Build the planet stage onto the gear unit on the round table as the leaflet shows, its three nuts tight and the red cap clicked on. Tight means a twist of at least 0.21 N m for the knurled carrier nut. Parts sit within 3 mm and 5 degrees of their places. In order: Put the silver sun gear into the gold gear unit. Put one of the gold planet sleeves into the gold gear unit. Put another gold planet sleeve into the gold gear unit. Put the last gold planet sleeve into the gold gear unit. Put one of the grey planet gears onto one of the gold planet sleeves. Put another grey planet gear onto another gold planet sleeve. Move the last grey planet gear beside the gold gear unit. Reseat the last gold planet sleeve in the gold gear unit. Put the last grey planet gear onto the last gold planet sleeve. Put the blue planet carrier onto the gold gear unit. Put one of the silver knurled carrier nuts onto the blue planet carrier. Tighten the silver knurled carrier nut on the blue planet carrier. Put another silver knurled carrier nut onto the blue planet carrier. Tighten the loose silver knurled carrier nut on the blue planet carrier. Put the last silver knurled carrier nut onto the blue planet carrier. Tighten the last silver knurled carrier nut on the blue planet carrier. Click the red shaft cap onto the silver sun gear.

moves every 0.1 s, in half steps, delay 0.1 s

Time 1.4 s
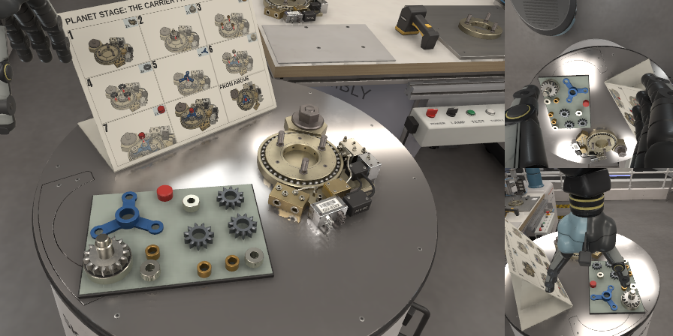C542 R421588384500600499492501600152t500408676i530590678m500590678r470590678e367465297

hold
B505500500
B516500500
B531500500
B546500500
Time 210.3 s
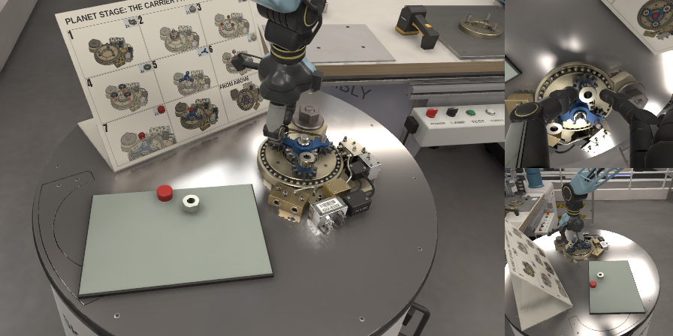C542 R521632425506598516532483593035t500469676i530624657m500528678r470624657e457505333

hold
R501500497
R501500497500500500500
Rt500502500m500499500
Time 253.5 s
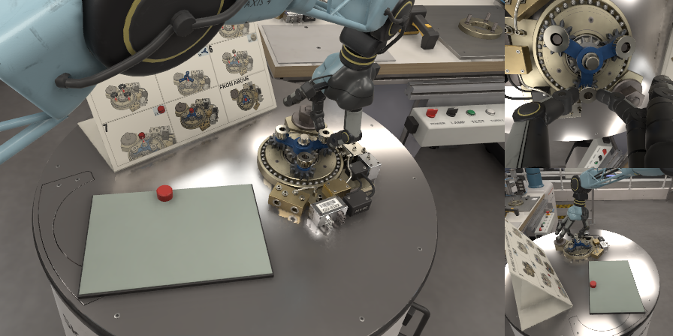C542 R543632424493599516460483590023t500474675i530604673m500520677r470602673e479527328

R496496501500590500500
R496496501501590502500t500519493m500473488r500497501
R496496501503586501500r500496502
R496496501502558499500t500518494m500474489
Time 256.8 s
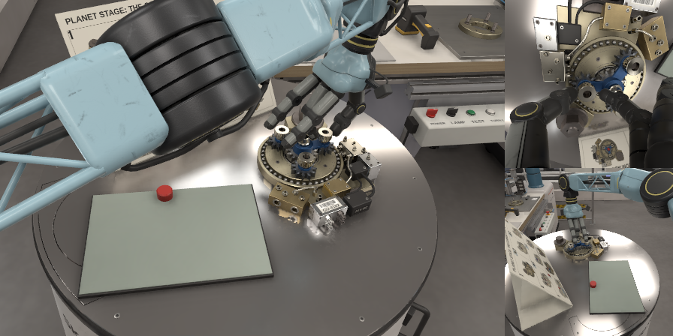C542 R542631424485599492414483453034t500470675i530615665m500527678r470618663e485553336

R501502497500508500500m500496500
R502502499500514500500t500501500m500498500
R501500497500524500500t500507498i500498502m500489496r500497503
R499500498501554502500t500516494i500494505m500476489r500495505e496470491
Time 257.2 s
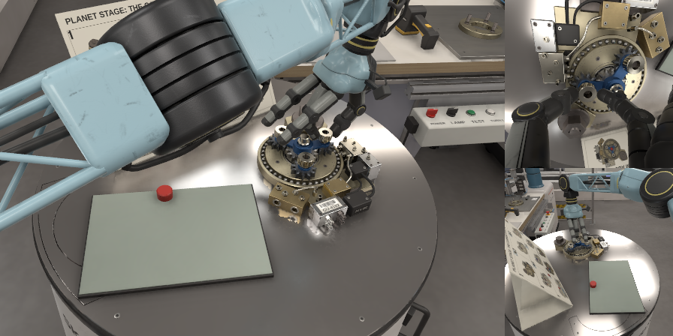C542 R543632424485599493411483457028t500472676i530624657m500523678r470624657e485553336

R499500498501580502500t500524491i500493506m500467484r500492506e488444489
R499496496500592500500t500523491i500492506r500492506e482432491
R499496496500592500500t500525490i500492506m500467484r500492506
R498496497501592502500i500492506m500468485r500492505e489440476
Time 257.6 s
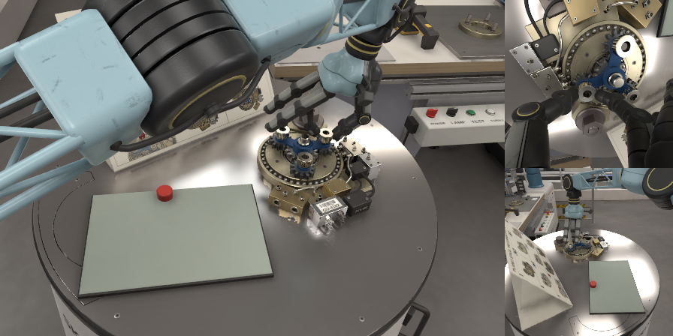C542 R543632424483599500402483504023t500473675i530618663m500519676r470616664e483544335

R498496497503592501500t500524491i500492505m500470486r500492505
R495498496503594501500t500523491i500492505r500492505
R493498497501594502500t500522492i500492505m500471487r500492505
R493498497502594503500i500492505m500472487r500492505
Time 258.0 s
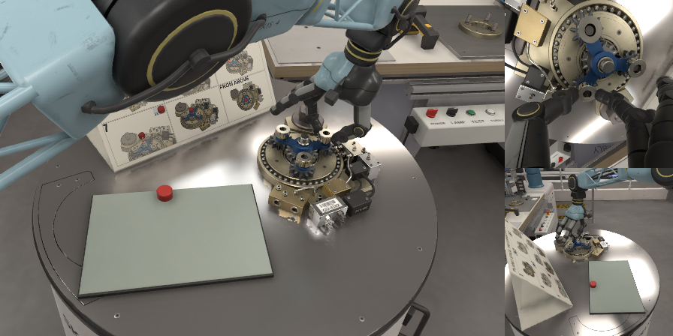C542 R543632424488599511424484563023t500473675i530607670m500519676r470607670e480533330

R492498498501592502500t500521492m500473487r500491504
R492498498503590501500m500473488r500494503
R492498498503590501500t500520493i500499500m500474488r500495502
R492498498501590502500
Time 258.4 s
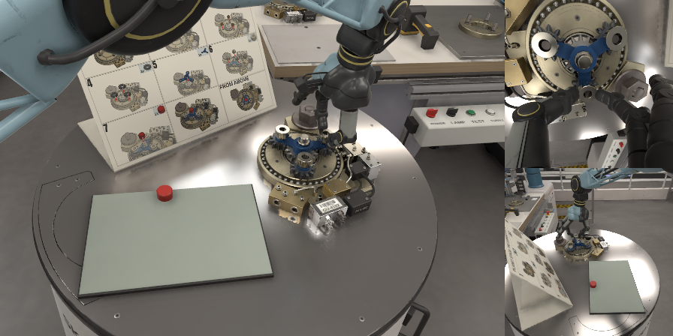C542 R544632424496599517478483596023t500474675i530600675m500520677r470597675e475523330

R491498501501588502500
R491496501500566500500t500517494i500497501m500473488
R493496500500532500500m500474489
R496498501500508500500t500516494i500496501
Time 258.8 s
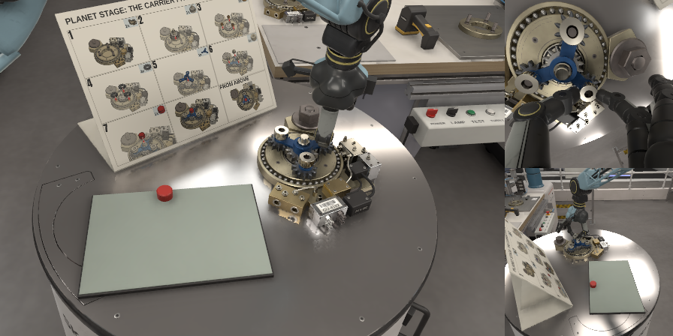C542 R543632424506599516534483592023t500475675i530599675m500521677r470595676e467517334

Ri500497501
Rt500515495m500475490
R496496501t500507498i500501500m500488496
Rt500500499m500499500
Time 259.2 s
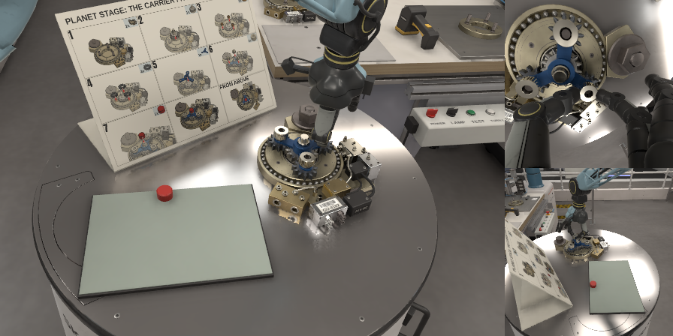C542 R543632424506599516538483591023t500475675i530595676m500521677r470595676e466516335

R496494501500494500500t500499500m500501500
R497492499500486500500
R497492502500464500500t500499500m500500499
R498494504500436500500t500499500m500500499
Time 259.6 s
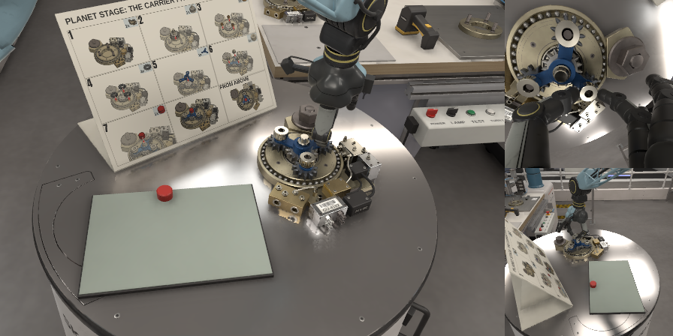C542 R543631424506599516534483592027t500473675i530596676m500524678r470595676e467516334

R499498503500416500500t500498500m500501500
R501500502500408500500
R501500502500408500500t500498499
R501500502500408500500m500501500
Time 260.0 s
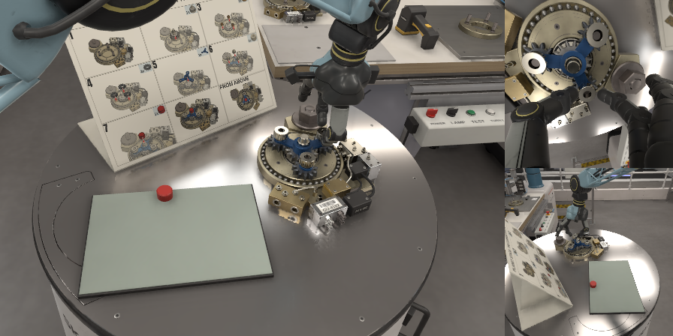C542 R542631425497599517483483597030t500471675i530596676m500524677r470595676e474521330

R501500502500408500500
R501500502500408500500t500501500
R501500502500410500500
R500502500498410501500
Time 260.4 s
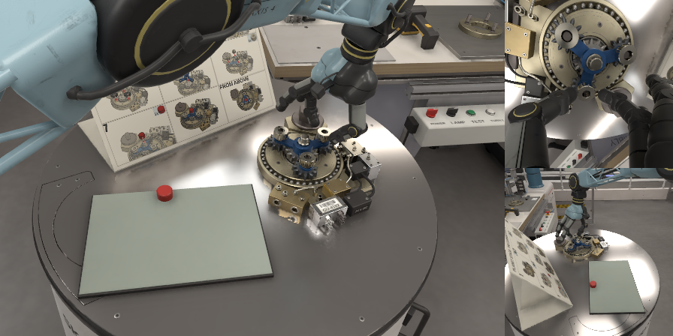C542 R542630425487598512427483566032t500470674i530596676m500525678r470595676e480531329

R498502501497410499500
R499502503499408498500
R498500504500408500500
R498504501498408501500e504562524
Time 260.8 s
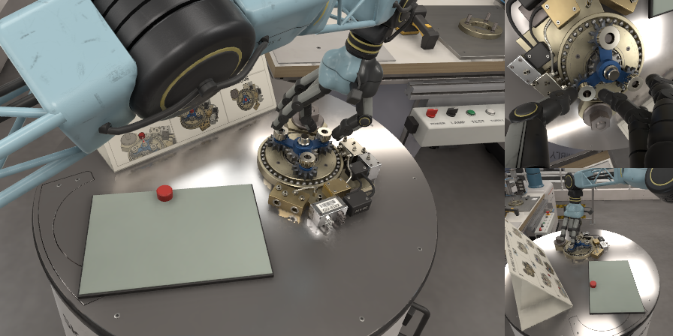C542 R542631425483598502402483509031t500471675i530596676m500525677r470595676e482542334

R497508502497412499500e508560516
R500508500499442498500e509538506
Rt500501500e502512503
hold
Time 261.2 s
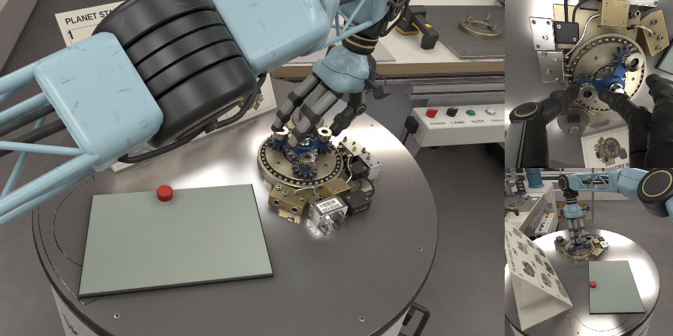C542 R542632425484598492413482454031t500471675i530596676m500525677r470595676e484552338

hold
R500500500500504500500t500498501i500529481r500530481
R501500497500508500500t500497501m500497500
R501500497500512500500t500504500i500520486m500491498r500521486
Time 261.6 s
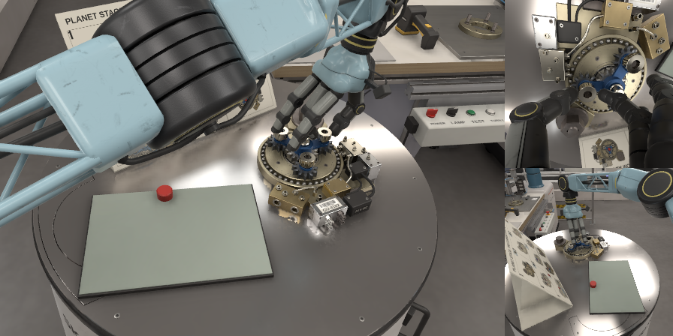C542 R542632425485598492413483454031t500470675i530603673m500525677r470602673e484553338

R502500499500520500500t500515496i500501499m500478492r500501499
R500498500500548500500t500525491i500494505m500466484r500494504e497476492
R502498499500576500500t500525490i500492506m500464482r500492506e488452489
R501496497500590500500t500524490i500492506r500492506e486440486
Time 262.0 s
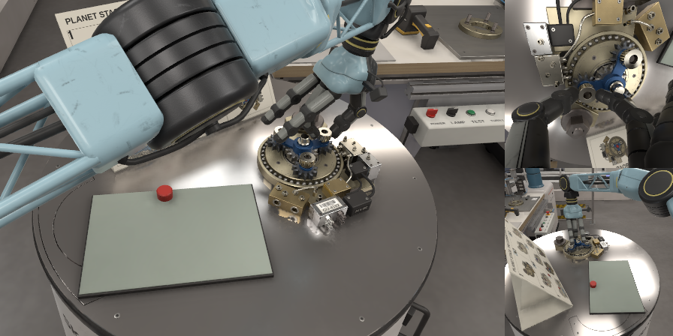C542 R542632425483598494406482470023t500473675i530619661m500520677r470619662e484551337

R501496497501592502500t500523492i500492506m500467484r500492505
R502498496503592501500t500522492i500492505m500468485r500492505
R499498496503590501500t500521493i500492505m500470486r500492505
R499498496500590500500t500519493i500493504m500470486r500492505
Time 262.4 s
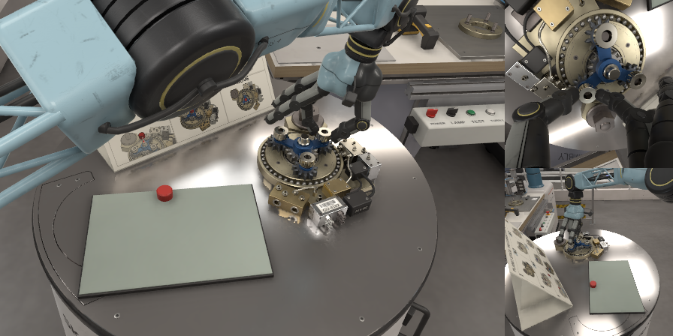C542 R542632425484598505407483532023t500474675i530610669m500520677r470609669e482539333

R499498498501590502500t500519493i500493504m500472487r500492505
R498498497503590501500t500518494i500494503m500473488r500493504
R498498497503590501500i500495502
R498498497500590500500i500496502
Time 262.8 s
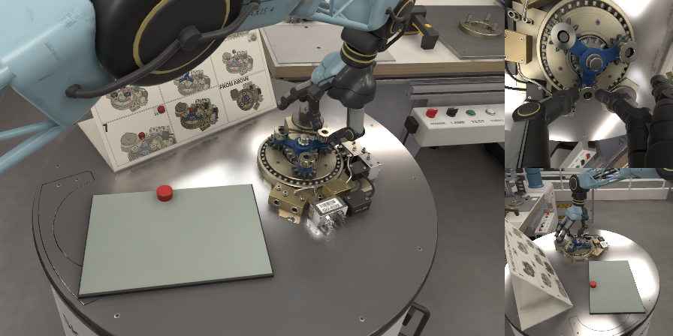C542 R542632425490599514445483582023t500474675i530601674m500520677r470600674e479528329

R499498498500590500500t500517494i500496502
R497498499502590499500i500496502m500474489r500499500
R497498499503588501500i500497501
R497498499501574502500
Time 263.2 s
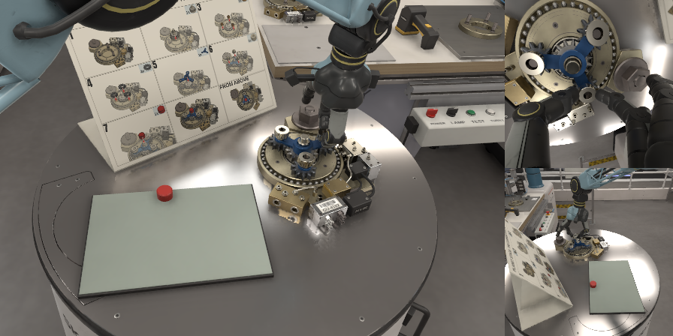C542 R543632424501599517505483598023t500474675i530596676m500520677r470597676e471519331

R497498499500542500500t500516494m500475489r500498501
hold
Rt500515495
hold
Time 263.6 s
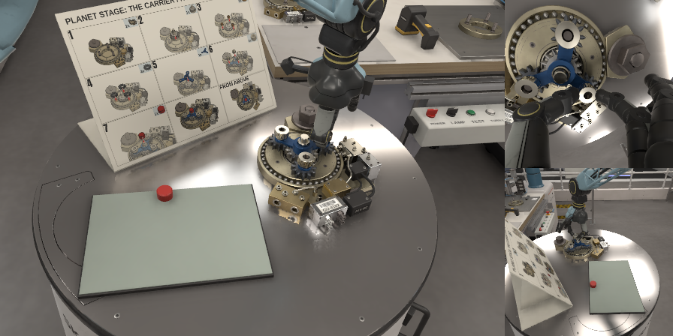C542 R543632424507599516538483591023t500474675i530594676m500520677r470595676e466516335

hold
Rt500512496m500480492
R499494498t500505499m500492498
R499492498500492500500t500499500m500500501
R500490500500480500500m500501500
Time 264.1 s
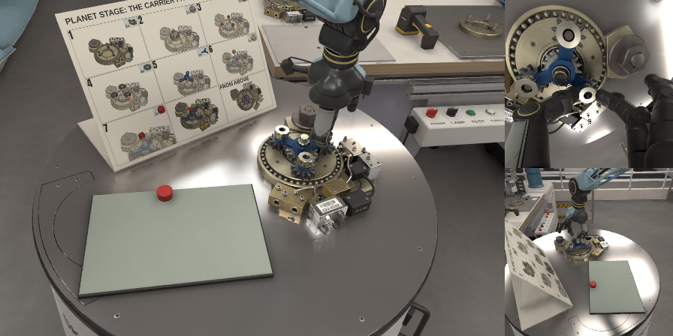C542 R543632424507599516538483591024t500473675i530594676m500521677r470595677e466516335

R500492500500454500500
R500496500500430500500t500499500m500500499
R501500502500414500500t500498499m500502499
R503500501500410500500
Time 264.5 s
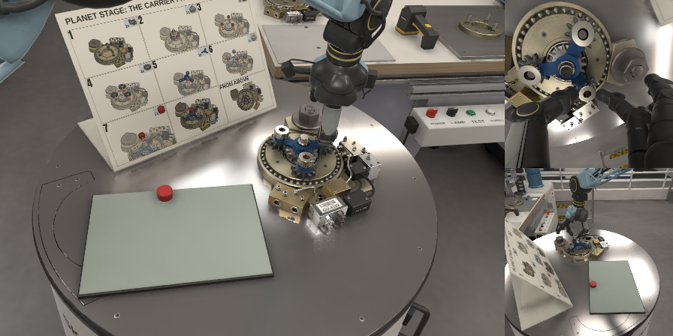C542 R542631424502599517510483598027t500471676i530594676m500522678r470595677e470518331

R503500501500408500500t500498500m500502500
R503500501500408500500t500499500
R500502500498408501500
R500502500498410501500i500506497m500502500r500506497
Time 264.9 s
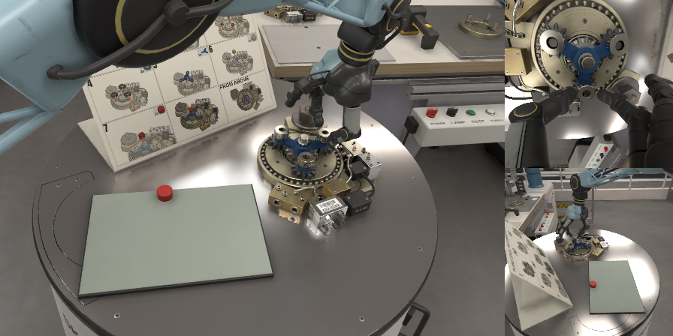C542 R542630424491599515448483584031t500469675i530594676m500524677r470595677e478527328

R499500503500410500500i500516491m500503500r500517491
R501500502500410500500t500501501i500520489m500504501r500517490
R498500501500408500500i500519488r500516489
R498502501497408499500i500514490r500513490
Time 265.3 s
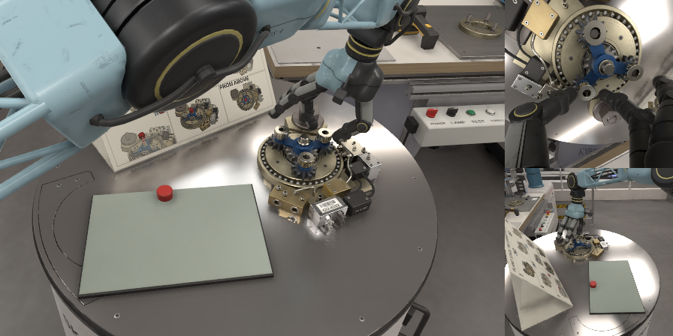C542 R543630424484598507408483536034t500469675i530608669m500526677r470608670e482538331

R499502503497408499500i500510492r500512491e496556534
R498508504497408499500e504562524
R500510500499420498500e512552511
R501508497499454498500r500501499
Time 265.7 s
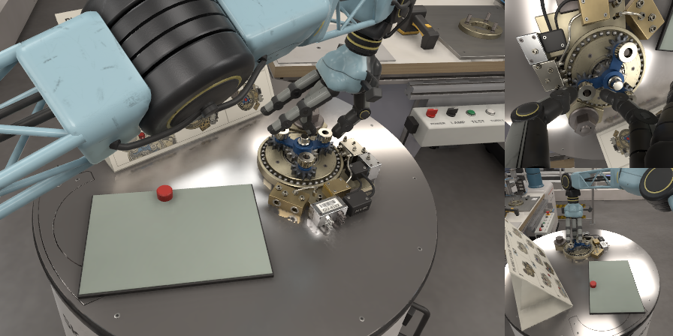C542 R542631425483598495406482472034t500470676i530623659m500528678r470623658e483549337

hold
hold
R498500501500500500500m500503501
Rr500502498
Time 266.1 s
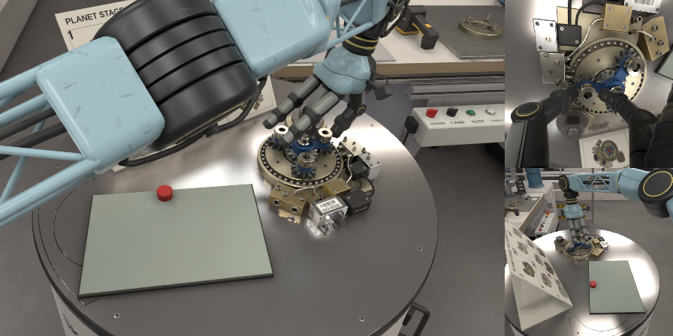C542 R543632424485598492413483453032t500470676i530624658m500526678r470623659e484553337

Rm500504501
R498500501500502500500t500503500i500501499m500498500
R499500498500506500500t500505500m500496500
R499500498500508500500t500505500m500496500
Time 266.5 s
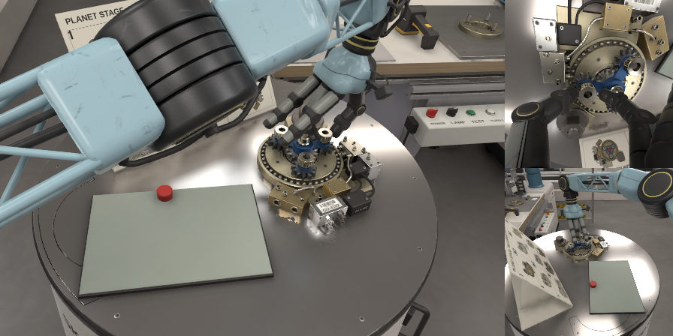C542 R543632424484598492413482454031t500471676i530624658m500525678r470622660e484553338

R501500497500512500500t500504498i500499500m500494498r500502498
R501500497500528500500t500512496i500495504m500484494r500499501
R499500498500558500500t500517493i500493506m500476490r500495504e495466489
R499498498500582500500t500519493i500492506m500475489r500492506e486444490
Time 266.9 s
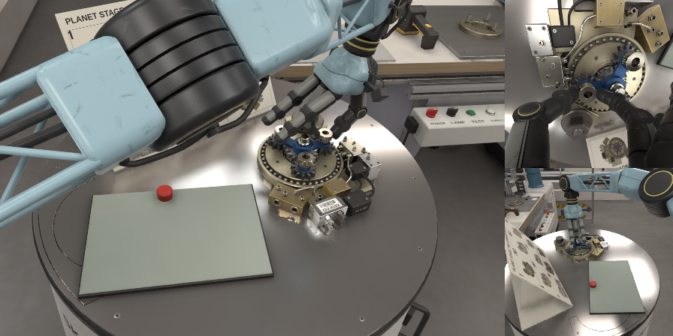C542 R543632424484598494407482467025t500473676i530621659m500521677r470621661e484552337

R501498497502592499500t500519493i500492506m500474489r500491507
R501498497503592501500i500492506m500475489r500492506
R499498496503592501500i500492505r500492505e494444470
R499498496501592502500i500492505r500496503
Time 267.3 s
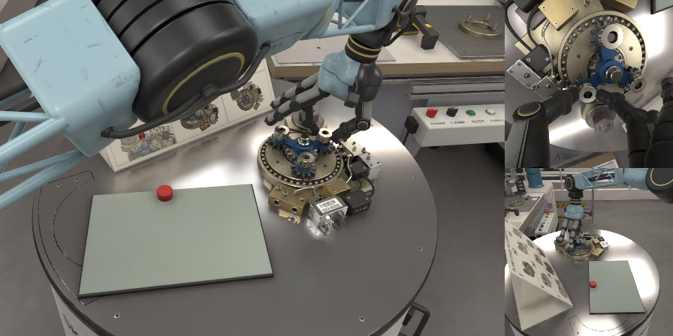C542 R543632425484599505406483529024t500474675i530612667m500521677r470611668e483541333

R498496497501592502500i500492505r500497502
R498498497501592502500t500518493i500492505m500476489r500496502
R498498497503592501500i500492504r500499500
R496498498503592501500t500518493i500493503m500475489
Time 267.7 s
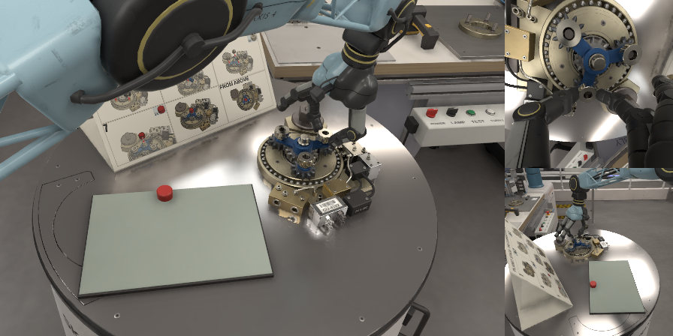C542 R543632424490599513442483580024t500474675i530602673m500521677r470603674e480531330

R496498498503590501500t500519493i500495502
R494498499501590502500i500496502m500474488
R494496499500590500500
R496496501502588499500
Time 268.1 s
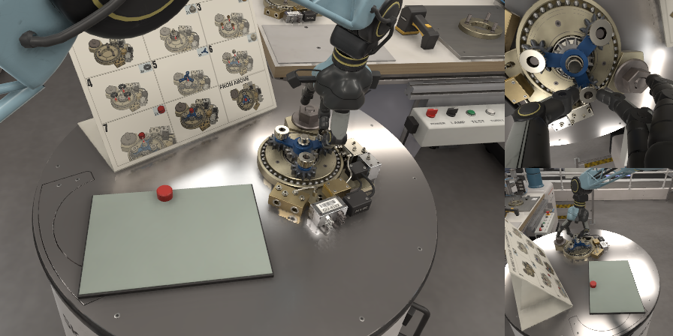C542 R543633424500599517501483599024t500474675i530595676m500521677r470601674e474521330

R496496501502566499500
R497496499502534499500
Rm500472488
hold
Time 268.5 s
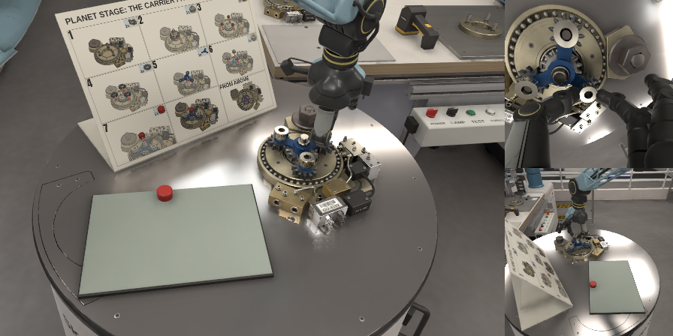C542 R543633424507599516538483591024t500475675i530594676m500521677r470601674e467517335

Rt500517493m500473488r500506497
Rt500508497m500487495r500503498
R499494498t500499500m500499500r500499500
R499492498500494500500m500501500r500496502
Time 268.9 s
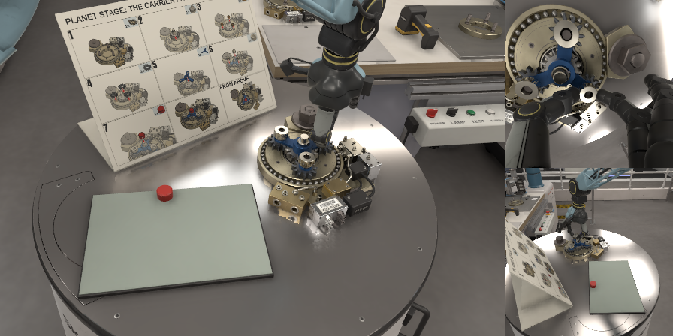C542 R543633424507599516538483591025t500474675i530594676m500522677r470604673e466517335

R500490500500486500500t500499500r500499501
R498492501500464500500m500500499
R498494504500436500500t500498500i500504498m500502500r500503499
R499498503500416500500t500498500i500506497m500503500r500503498
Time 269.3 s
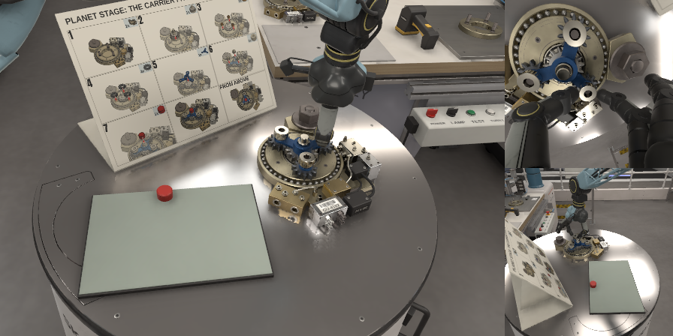C542 R542631424504599517521483596027t500472675i530594676m500523677r470603674e468517333

R501498502498410501500t500498500
R503500501498408501500i500503499
R501500502500408500500
R503502501500410500500
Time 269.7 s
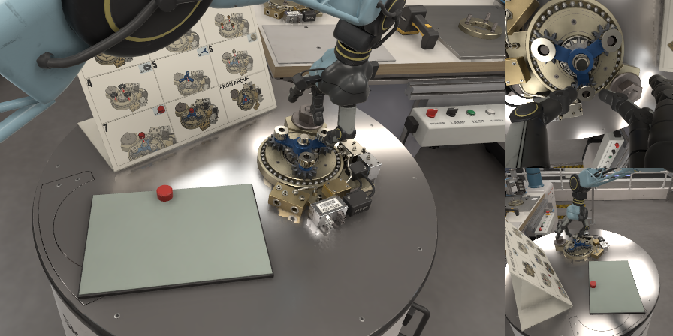C542 R542631425493599515459483590033t500470675i530600674m500526677r470603674e476524329

R501500502500410500500
R501502502498408501500t500501500
R500500500498408501500i500510494m500501500r500508495
R498500501498410501500
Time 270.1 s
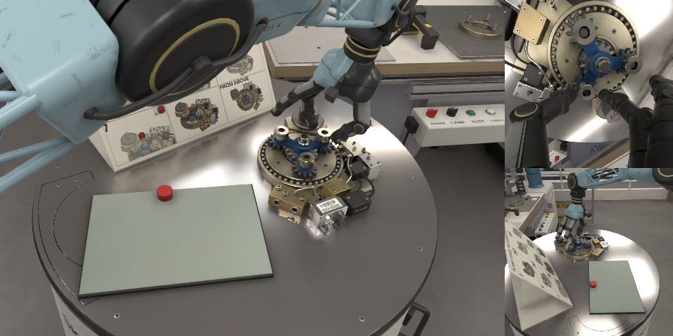C542 R542631425485599508413483547033t500470675i530600674m500526677r470603674e482535330

R498500501500410500500r500509494
R499502503499408498500i500506496r500508494
R498506501499406498500r500506495e507556524
R497510502497412499500i500506496r500507495e509562518
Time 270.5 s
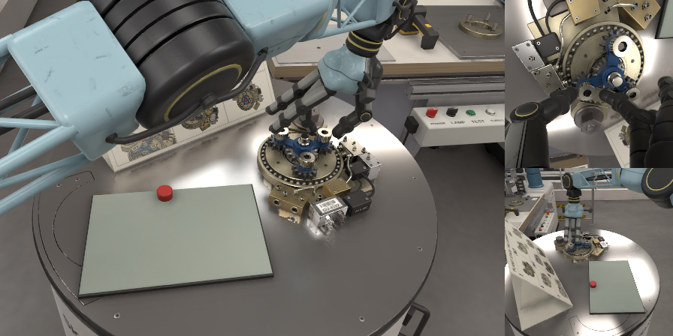C542 R542631425483598498403483484033t500470675i530611667m500527677r470612668e482545336

R500510500497444499500i500507495m500501500r500505496e508544509
hold
R498500501500496500500m500501501r500506496
Rm500502501r500505496
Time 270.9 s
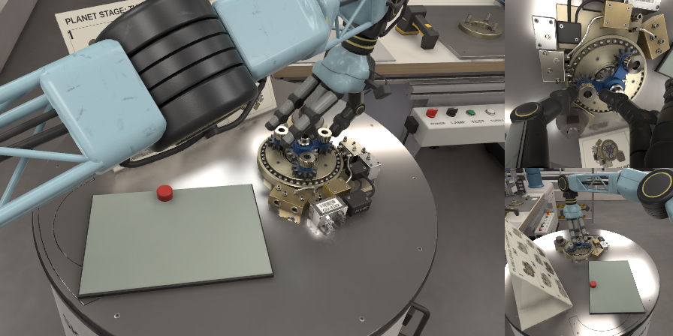C542 R542632425485598491413482453033t500470675i530618663m500526677r470613667e484553338

Rr500506495
R499500498499502498500i500506495m500500501r500508493
R499500498499504498500t500504501m500497501
R501500497500508500500m500496501
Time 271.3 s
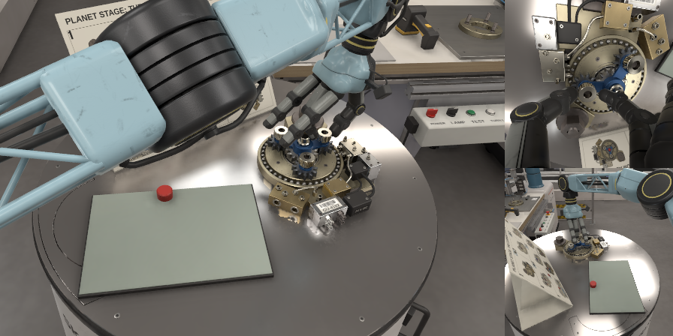C542 R542632425485598491413482454032t500470675i530621660m500526678r470622660e484554338

R502502499502512499500t500499500i500502498m500499500
R501500497502520499500t500505498i500498501m500491497r500498502
R499498498500548500500t500512496i500493506m500482493r500493506e496472491
R501498497501576502500t500520493i500492506m500472488e488450493
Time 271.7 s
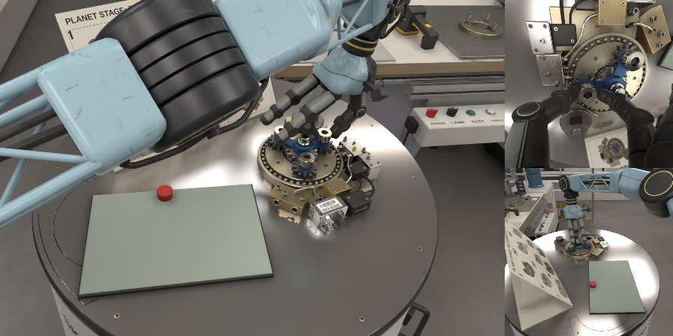C542 R542632425484599493408483464026t500472676i530622659m500521677r470624658e484552337

R501496497501590502500t500521492i500492506m500472487r500492506
R501496497503592501500t500519493i500492506m500473488r500492506e493440476
R501496497503592501500i500492505m500475489r500492506
R499496496500590500500t500517494i500492505m500475490r500492505
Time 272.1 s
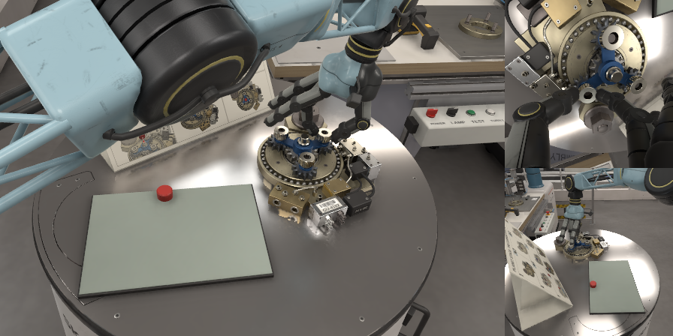C542 R543633425483598504405483525023t500474675i530613666m500520677r470614666e483543334

R499496496501590502500i500492505m500476490r500492505
R499496496501590502500i500492505r500492505
R498496497503590501500i500492505m500477490r500492505
R499496498502590499500t500516495i500492504
